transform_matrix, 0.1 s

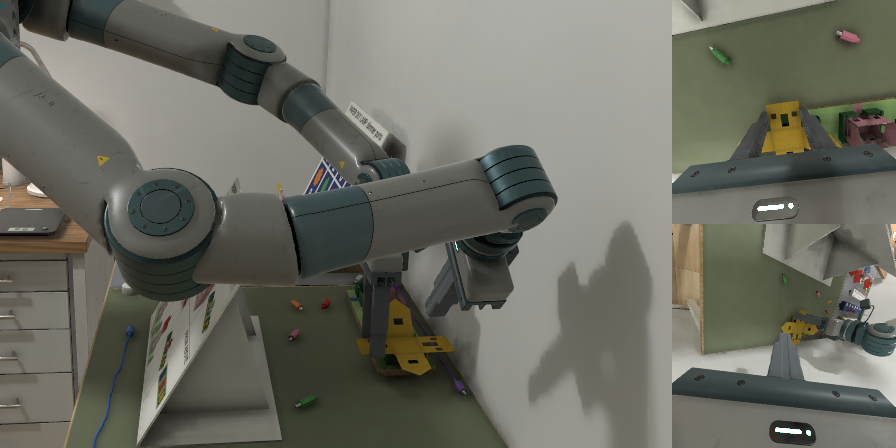R 690 -318 1021, -4 65 -76, -5 76 65, 0. L 671 -64 855, 1 0 -100, 2 100 0, 57. Base. Camera 393 -1230 1412, 17 94 -29, 99 -16 5
right matrix: -0.998 -0.054 -0.044 0.690 -0.070 0.755 0.652 -0.318 -0.002 0.653 -0.757 1.021; gripper: 0.000
left matrix: -1.000 0.016 0.007 0.671 0.016 1.000 -0.004 -0.064 -0.007 -0.004 -1.000 0.855; gripper: 0.057
base: 0.000 0.000 0.000

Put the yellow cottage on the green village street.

right matrix: -0.998 -0.054 -0.044 0.690 -0.070 0.756 0.651 -0.318 -0.002 0.652 -0.758 1.021
left matrix: -1.000 0.016 0.006 0.674 0.016 1.000 -0.003 -0.051 -0.006 -0.003 -1.000 0.855; gripper: 0.054
